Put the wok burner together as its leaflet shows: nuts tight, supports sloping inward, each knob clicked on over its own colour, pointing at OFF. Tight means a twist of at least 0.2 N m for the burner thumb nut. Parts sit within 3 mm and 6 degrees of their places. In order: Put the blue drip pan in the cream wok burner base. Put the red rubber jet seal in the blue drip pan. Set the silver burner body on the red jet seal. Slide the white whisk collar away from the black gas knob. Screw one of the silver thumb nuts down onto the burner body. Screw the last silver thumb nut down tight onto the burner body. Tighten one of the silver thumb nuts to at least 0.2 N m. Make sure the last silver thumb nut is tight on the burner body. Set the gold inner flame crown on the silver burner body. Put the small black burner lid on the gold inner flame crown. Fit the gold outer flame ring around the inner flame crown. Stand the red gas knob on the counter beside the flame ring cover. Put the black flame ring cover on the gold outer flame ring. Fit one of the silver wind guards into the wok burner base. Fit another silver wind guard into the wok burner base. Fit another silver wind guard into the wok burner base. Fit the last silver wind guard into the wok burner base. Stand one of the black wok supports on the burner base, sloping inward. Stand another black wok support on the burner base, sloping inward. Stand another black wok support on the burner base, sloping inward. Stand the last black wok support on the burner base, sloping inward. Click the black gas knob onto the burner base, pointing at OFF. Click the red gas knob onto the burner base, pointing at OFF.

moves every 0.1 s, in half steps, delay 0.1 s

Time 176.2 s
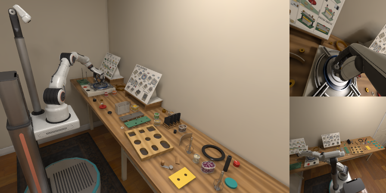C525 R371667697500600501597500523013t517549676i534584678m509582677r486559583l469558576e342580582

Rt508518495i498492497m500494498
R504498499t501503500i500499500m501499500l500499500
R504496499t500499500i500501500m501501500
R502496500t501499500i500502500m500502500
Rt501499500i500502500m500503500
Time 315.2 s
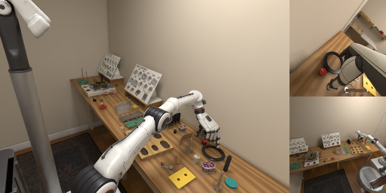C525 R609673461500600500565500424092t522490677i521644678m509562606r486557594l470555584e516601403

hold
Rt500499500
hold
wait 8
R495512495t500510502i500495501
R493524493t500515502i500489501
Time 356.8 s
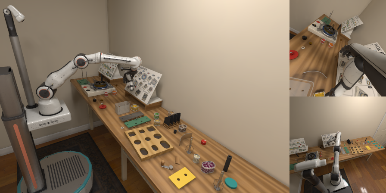C525 R465640605500600502462498592136t521467665i530666666m505666667r482667662l460663634e382575550

Rt502509507i494489508m501426488r500440502l501471515
Rt502514508i494485508m502409458r502401468l507421510
Rt500513507i495487506m503433440r503415433l510401470
Rt500508504m502474461r504460442l508433435
Rt499504502r502493469l504476448
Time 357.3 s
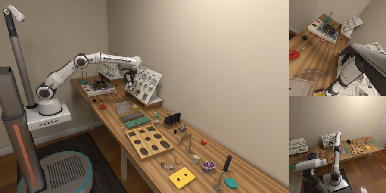C525 R465640605500600501462499593108t522481674i522651675m507569626r484564627l466578640e382575550

Rm500498493l500499477
Rr500500494l501501494
R495500497500496500500t499506501i500495501l501501497
R495500497500494500500t500512501i500490502
R493502497500492500500t500515501i500489501
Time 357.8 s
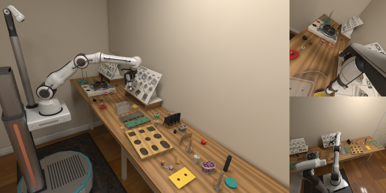C525 R464640604500600501461499592096t521487676i521646677m508562606r486557594l470555585e383575550

R491502496500492500500t500512500i500488500
R489500496500490500500t500512500i500489500
R489500496500490500500t500512500i500488500
R489504498500492500500t500513500i500488500
R489506496498492500500t500511500i500488500
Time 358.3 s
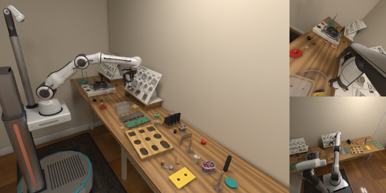C525 R463640604500600502453499588064t522509677i521626678m508562606r486557594l470555585e383576551

R489508496498490500500t500510500i500488500
R489514498500490500500t500509500i500488500
R489524498500492500500t500509500i500488500
R491536496500494500500t500509500i500488500
R493544497500494502500t500509500i500488500
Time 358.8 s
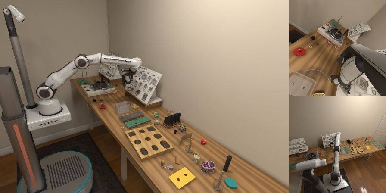C525 R461643603500600501446499584037t521525677i522606678m508562606r486557594l470555585e383576551

R495550497t500510500i500489500
R498554498t500511500i500494500
R496554499t500502499i500496499
R498552498t501511497i502485496m500500497r500500497l500501497
R498550498500500498500t499502500i499499500m500501500r500499500l501500500
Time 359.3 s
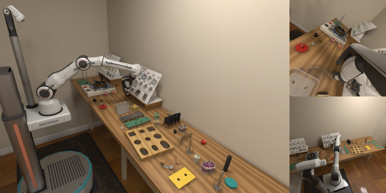C525 R460657603499600501444498583016t522539677i522592678m508561606r486557594l470555585e385578552

R500548498t500507499i500495499m500500499r500500499l500500499
R500544500t499496502i498507502m500500502r500500501l500500501
R500532500t500498501i499504501m500500501l500500501
R498516498r500500501
hold
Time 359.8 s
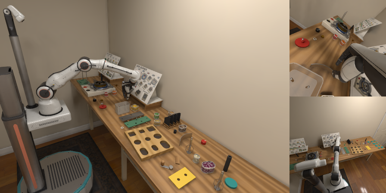C525 R460669603499600501444499583013t521542677i522590678m509562606r486557593l469556584e387581552

hold
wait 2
R498500500
R496500501
R496502501
hold
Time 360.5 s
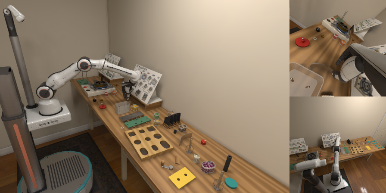C525 R460669603500600501444499583013t521542677i522590678m509562606r486557594l470555585e387581552

R498500500
hold
hold
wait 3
R475508484
R456516474
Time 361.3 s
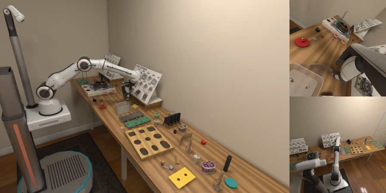C525 R460669603500600501444499583013t521542677i522590678m509562606r486557594l470555585e387581552

R463530476
R482544489
R495548497
R498538498
R498520498
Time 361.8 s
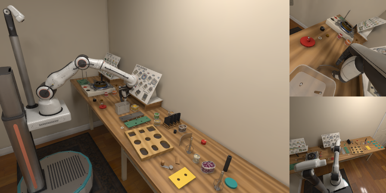C525 R454679599500600501444499583013t521542677i522590678m509562606r486557594l470555585e384577551

hold
hold
Rt500504500i500497500
Rt500506500i500495500
Ri500495500
Rt500505500i501495500
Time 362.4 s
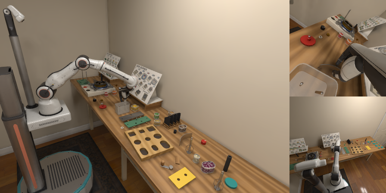C525 R453681599500600501444499583009t521545677i522588678m509562606r486557594l470555585e385577551

Rt500504500i501495500
Rt500504500i501495500
Rt500505500i500495500
Rt500505500i500495500
Rt500505500i501494500
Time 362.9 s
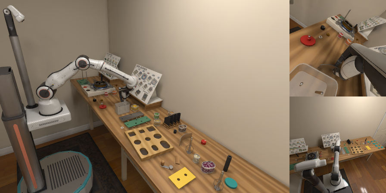C525 R453681599500600501444499583000t522552677i523580678m509562606r486557594l470555585e385577551

Rt500505500i501495500
Rt500503499i501496499
Rt500509496i501490496m500500497r500500497l501500497
Rt501515494i502485493m500499495r500500496l501501496
Rt502517494i503484493r500500496
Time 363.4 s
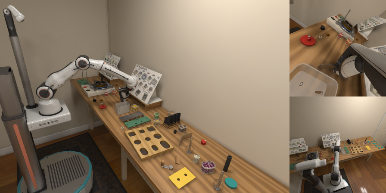C525 R453681599500600501444499583000t522556677i524576679m509562605r486557593l470555584e385577551

Rt502517494i503484494m500500495r500500496l501501496
R498496500m500500495r500500496
R498472500m500500496r500501496l501501497
R500448498m500500496r500501496l500501497
R500440498m501500496r500501496l500501497
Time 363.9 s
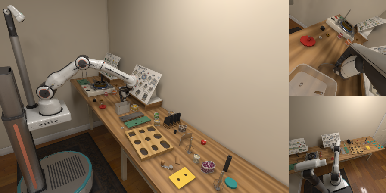C525 R453678599500600501444499583000t522557676i524575678m509561597r486557586l470557578e384577551

R500450498m501500496r500501496l500501497
R498472500m500501496r499501497l500501497
R498492500
Rm500502498r499502498
hold
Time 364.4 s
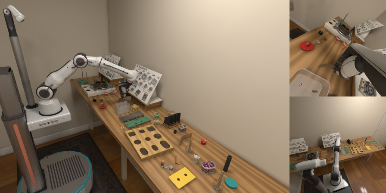C525 R454668599500600501444499583000t522557676i524575678m509562590r486558581l469559573e381574550

R498500498
hold
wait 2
R498472498
R498442498
R496414503
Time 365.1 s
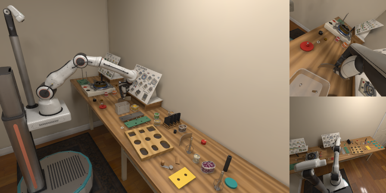C525 R454666599500600501444499583000t522557676i524575678m509564590r485560580l469559573e381573550

R490410512500504502500
R477426541500516502500
R461454566500528500500
R454480582500534500500
R453494584500536500500t503516495r500501499
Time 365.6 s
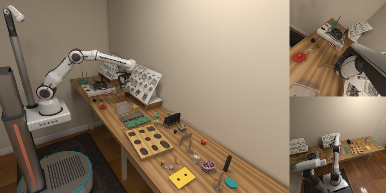C525 R449646607500600501454499589000t522557676i524575678m509564590r485560580l469559573e372565550

R453500586502538500500
R453498586504538497500
R455500584504538497500
R455502584504538497500
R455502584504538497500
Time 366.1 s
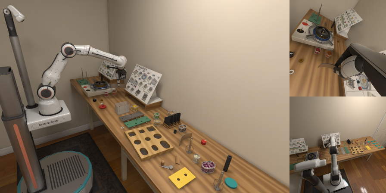C525 R437645630499600501488499599000t522557676i524575678m509564590r486561580l469559572e358556554

R453500586504538497500
R453500586501538496500
R455502588501538496500
R455502584504536497500
R452504582504536497500
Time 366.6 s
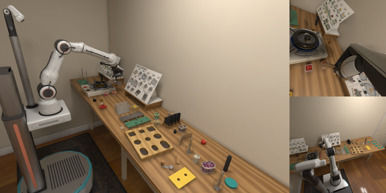C525 R426645654500600500523500597000t522557676i524575678m509564590r486561579l469559572e347552558

R457502577503534495500
R461500572504532497500
R463500572502530498500
R465500572502530498500
R462500570502532498500
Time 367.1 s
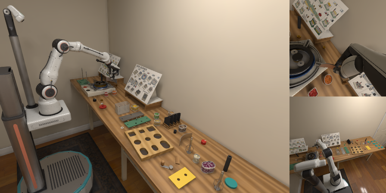C525 R415645675501600501552499585000t522557676i524575678m509564590r486561579l469559572e341552565

R461500572502532498500
R455502577502534498500
R454504582499536496500
R454512580499536496500
R463540566502528498500
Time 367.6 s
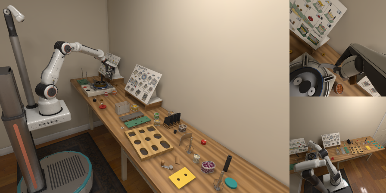C525 R404645696501600501577498564000t522557676i524575678m509564590r486561579l469559572e338558579

R476566545502518498500
R490568520500510498500
R497552505
R499526496
Rt504516494
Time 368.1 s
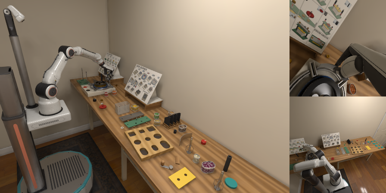C525 R399660707503600500586498551000t522557676i524575678m509564590r486561579l469559572e338568592

R499500496
hold
hold
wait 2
R501500496
hold
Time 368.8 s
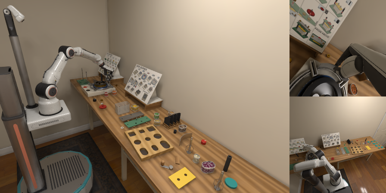C525 R399660707503600500586497551000t522557676i524575678m509564590r486561579l469559572e337568592

hold
hold
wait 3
R499500496502498500500
R499500496504496499500
R499502496504494499500
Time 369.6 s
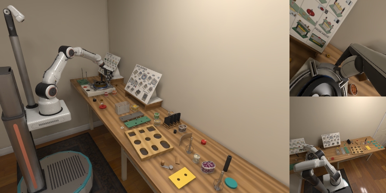C525 R399660707503600501586497552000t522557676i524575678m509564590r486561579l469559572e338567591

R498506498504494499500
R498510498502496500500
R500512498
R501512496
R499512496
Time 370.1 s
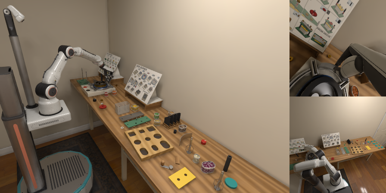C525 R399662707504600503583495555000t523557676i524575678m509564589r486561579l469559572e338567591

R499510496
R500510498
R500510498
R500510498
R499512496
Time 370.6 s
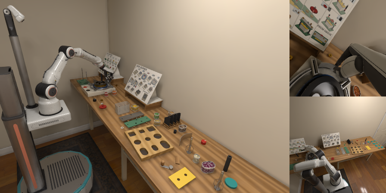C525 R399665707504600503583495555000t523557676i524575678m509564590r486561579l469559572e338567591

R499514496
R499500496
hold
hold
hold
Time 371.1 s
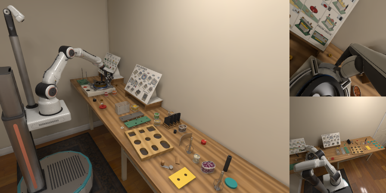C525 R399665707504600503583495555000t523557676i524575678m509564590r486561579l469559572e338568591

hold
hold
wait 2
R502502500
R504502499
hold
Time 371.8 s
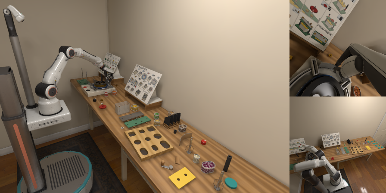C525 R400666707504600503583495555000t523557676i524575678m509564590r486561579l469559572e338568592

R499500496
R497500496
R495500495
R495502495
R495502495
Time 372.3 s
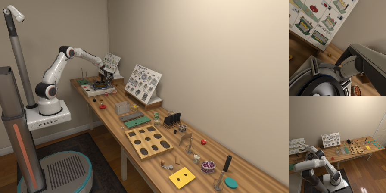C525 R399666707504600503583495555000t523557676i524575678m509564590r486561579l469559572e338568591

R495502495
R495502493
hold
R497504496500500500500
R500504498
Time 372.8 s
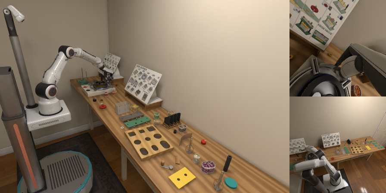C525 R399666707504600503583495555000t523557676i524576678m509564590r486561579l469559572e338567591

R502502498
R502500498
R502500498
hold
hold
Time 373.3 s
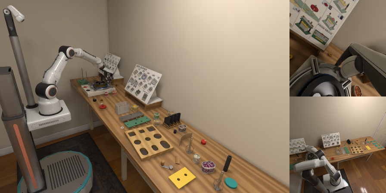C525 R399667707504600503583495555000t523557676i524575678m509564590r486561579l469559572e338568591

R500500498
R500504498
R502508498
R504512497
R504510497
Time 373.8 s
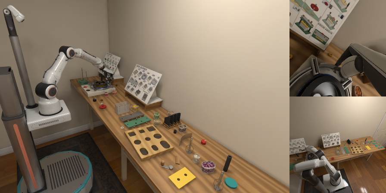C525 R400668707504600503583495555000t523557676i524575678m509564589r486561579l469559572e338568592

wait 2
Rt502509497i502489496
Rt500502500i500498500
R499500496t500499500i500501500
R499498496t500499500i499501500
R499496496t500498499i500502499
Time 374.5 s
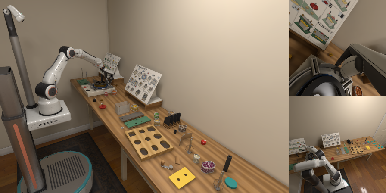C525 R400668707504600503583495555000t522555677i524577679m509564590r486561579l469559572e339568592

R502490498i500503500
R500472498t500492500i499509500m500498504r500499502l500499502
R500456498m500497506r500499505l500499505
R499448496m499499510r500496507l501496506
R499452496t499499500i499502500m499500508r500498508l501498507
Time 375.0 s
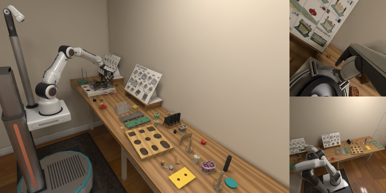C525 R400661707504600503583495555005t522547676i523585678m510561595r486559583l469558576e338567591

R500470498m500500506r500500505l500500505
Rm500500503r500501505l500501504
Rm500500503r500500503
Rm500501503r500500503l501500502
R499496496t500497501i499503500r500499502l501499501
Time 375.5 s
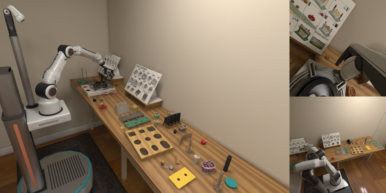C525 R400656707504600503583495555006t521547676i522587678m509561604r486558592l469556583e338566589

R492478499t500495501i499505500l501499501
R481462508502500502500
R456468526505500503500t500497500i500502500
R433488543505500505500
R422502553505500505500
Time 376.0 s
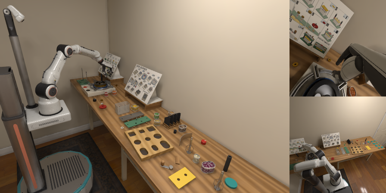C525 R393650711502600505583495555013t521542677i522590678m509562605r486557594l470555585e336565589

R421502557505500507500
R423500555505500507500
R425498555507500507500
R426498552507500507500
R426502550507500507500
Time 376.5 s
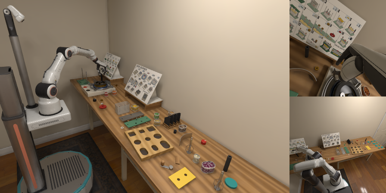C525 R372650728496599510584498554014t521541677i522590678m509562605r486557594l470555585e330571597

R430520548507500507500
R439540542505500507500
R462566527
R484580513504500501500
R496570503504500501500
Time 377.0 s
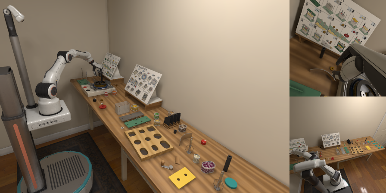C525 R357660739492599513584500554014t521541677i522590678m509562605r486557594l470555585e325581606

R499550496
R501524496
hold
hold
hold
hold
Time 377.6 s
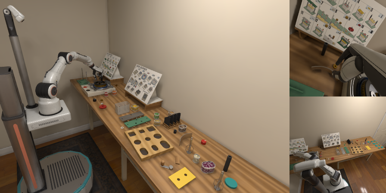C525 R356669740491599515584499554014t521541677i522590678m509562605r486557594l470555585e325583608

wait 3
R483504517500502500500
R468510534
R471532528
R486546513
R496546503
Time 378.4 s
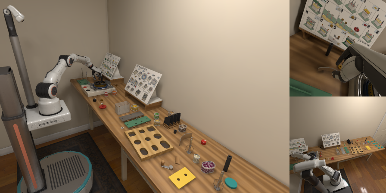C525 R352674745491599514585500553014t521541677i522590678m509562605r486557594l470555585e323591612

R498536498
R499518496
R499506496
hold
hold
Rt500507500i500495500
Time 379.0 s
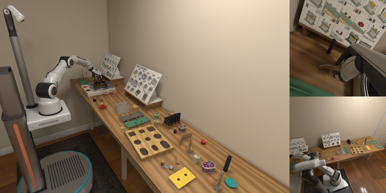C525 R351680746491599515585500553014t521541677i522590678m509562605r486557594l470555585e323594614

hold
Rt500506500i500494500
Rt500506500i501494500
Rt500505500i501494500
Rt500506500i501494500
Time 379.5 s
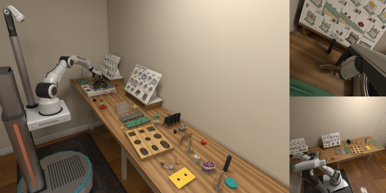C525 R351680746491599515585500553000t521551677i523582679m509562605r486557594l470555585e323594614

Rt500506500i500494500
Rt500506500i501494500
Rt500503499i500497499
Rt501508496i502491496m500500498r500501498l500500498
Rt502515494i503485494m500499495r500500496l501500496
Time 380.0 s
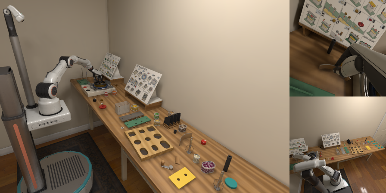C525 R351680746491599515585500553000t521556677i523577679m509562605r486557594l470555584e323594614

Rt502518493i503483493r500500496
Rm500500495r500500496l501501496
Rm500500496r500500496l501501496
Rt502516495m500500496r500501496
R499498496m500500496r500501496l500501497
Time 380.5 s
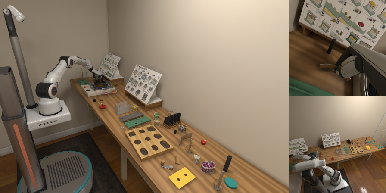C525 R351680746491599515585500553000t521557676i523576678m509562597r486557587l470556578e323594614

Rm500500496r500501496l500501497
Rt502516494m500500496r499501496l500501497
Rm500500496r499501497l500501497
hold
R500494498m500502498r500502498l500501499
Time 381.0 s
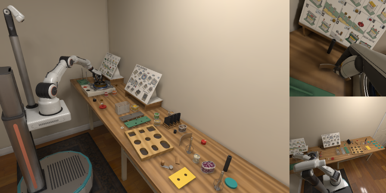C525 R351680746491599515585500553000t521557676i523575678m509562591r486558581l469558573e323593614

R500472498
R499448496
R499438496m500500499r499502499
R499450496
R499474496
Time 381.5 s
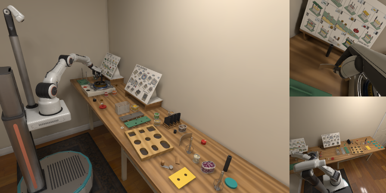C525 R351670746491598515585499553000t521557676i523575678m509564589r486561580l469559573e323590612

hold
hold
R500498498
hold
hold
hold
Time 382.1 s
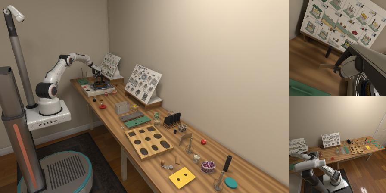C525 R351668746491599515585500553000t521557676i523575678m509564589r485561580l469559572e323590612

hold
R499500496
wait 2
R499472496
R499444496
R501416494500502500500
R502412487500504500500
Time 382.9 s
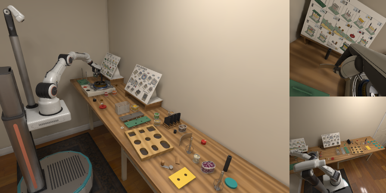C525 R351660746491598515585499553000t521557676i523575678m509564589r485561580l469559573e323588611

R512426467500516500500
R523448447498528500500
R529474438498532500500
R531490435498534500500
R531500435498536498500
